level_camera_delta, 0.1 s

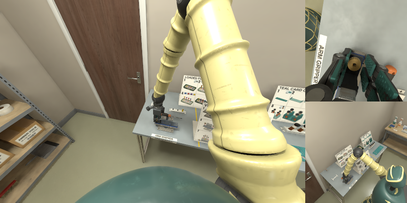R 37 663 509, 0 100 1, 23 -1 97, 32. Camera 749, 0 68 73, 100 0 0

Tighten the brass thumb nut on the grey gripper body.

R483500506500500500499
